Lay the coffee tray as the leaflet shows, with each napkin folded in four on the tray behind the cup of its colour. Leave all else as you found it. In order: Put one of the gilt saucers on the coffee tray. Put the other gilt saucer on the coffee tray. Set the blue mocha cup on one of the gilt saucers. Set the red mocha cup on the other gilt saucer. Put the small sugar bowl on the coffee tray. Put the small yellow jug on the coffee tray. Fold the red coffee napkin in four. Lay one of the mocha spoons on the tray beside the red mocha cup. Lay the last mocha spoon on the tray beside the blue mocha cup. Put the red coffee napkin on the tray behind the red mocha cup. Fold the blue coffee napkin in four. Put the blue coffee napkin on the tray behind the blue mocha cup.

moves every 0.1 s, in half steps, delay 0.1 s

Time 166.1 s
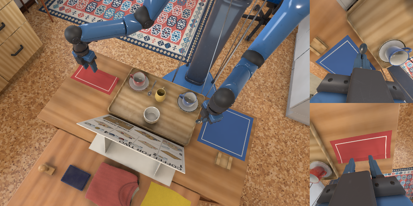C565 R431710396506600498409507540043e499655431 L571706329501600500462500592005e623665386

L460494553500466500500
L460494553502468501500
L460496553502468501500
L460496553499468502500
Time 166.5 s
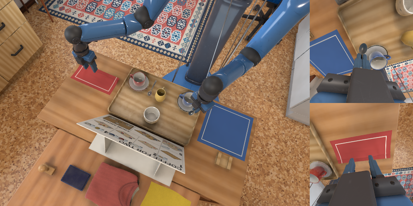C565 R431710396506600498409507540043e499655431 L562705341501600500439500579005e621665390

L460496553499468502500
L460496553502468501500
L458498553502466501500
L458500553500466500500
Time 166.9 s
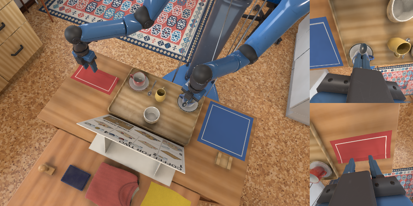C565 R431710396506600498409507540043e499655431 L553705353500600500421500562005e619665393

L453508555500468500500
L451518555502472501500
L460530541502480501500
L473540527499486502500
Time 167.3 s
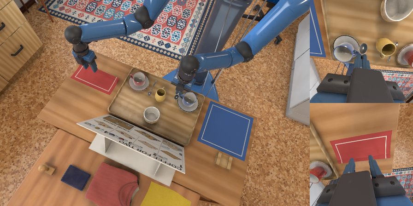C565 R431710396506600498409507540043e499655431 L543709364501600501410500544005e614664396

L488542515
L498538506
L500526500
L501516498
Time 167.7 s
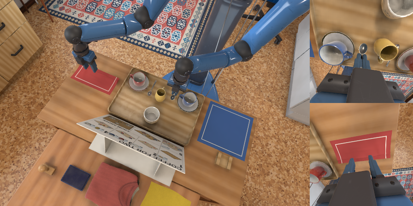C565 R431710395506600498409507540043e499655431 L541717366500600500409500541005e615664397

hold
hold
hold
L502502501
L502506501
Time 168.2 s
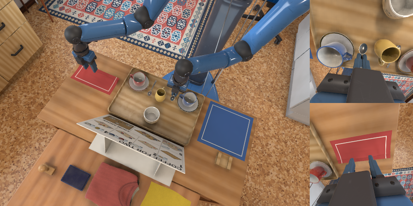C565 R431710396506600498409507540043e499655431 L541718366500600500409500541005e615665397

L501510498
L501512498
L500510500
L500510500
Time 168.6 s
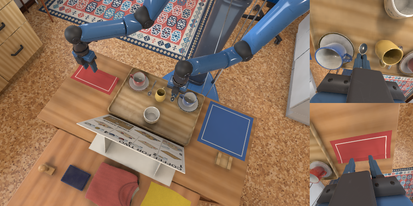C565 R431710396506600498409507540043e499655431 L541720365500600500409500541005e615665397

L500510500
L502510501
L500510500
L500512500
